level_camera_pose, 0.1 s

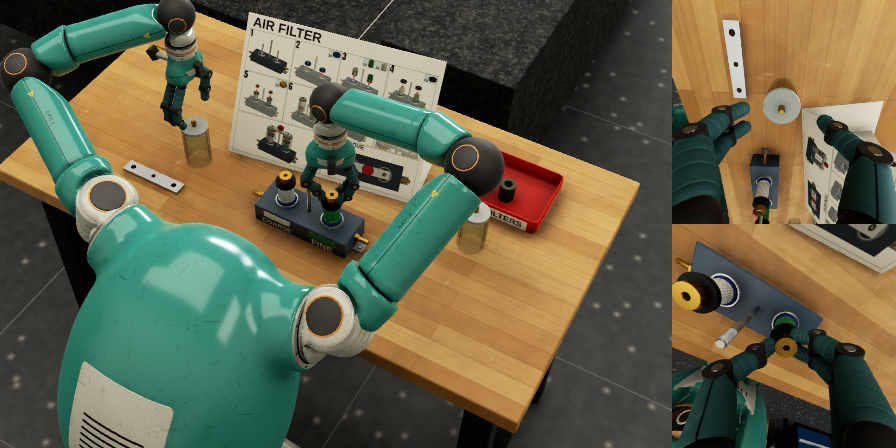R -9 1372 1216, 0 100 0, 100 0 5, 15, tips 0 -16 144, 12 15 146, -12 16 146. L -291 1350 1430, 1 100 0, 50 0 86, 74, tips 0 46 146, 12 -45 146, -12 -45 146. Base. Camera 2337, 0 77 64, 100 0 0
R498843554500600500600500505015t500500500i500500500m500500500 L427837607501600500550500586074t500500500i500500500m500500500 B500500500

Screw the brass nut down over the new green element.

R498843554500600500599500486018t500497500i500502500m500502500 L427837607501600500550500586075i500499500
